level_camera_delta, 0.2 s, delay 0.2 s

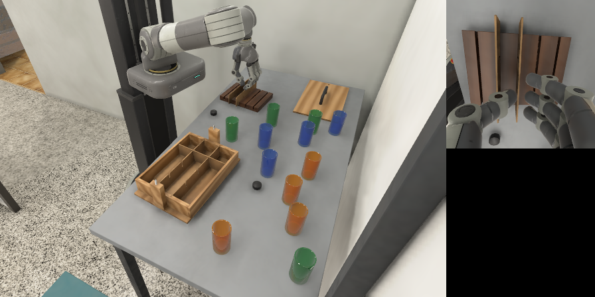R 107 644 1207, 7 100 -6, 84 -9 -53, 11, tips 0 -18 175, 30 16 178, 0 17 178, -30 16 178. Base. Camera 741, 0 66 75, 100 0 0

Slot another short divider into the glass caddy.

R500504500501500500501t500500500i500500500m500500500r500500500 B500500500
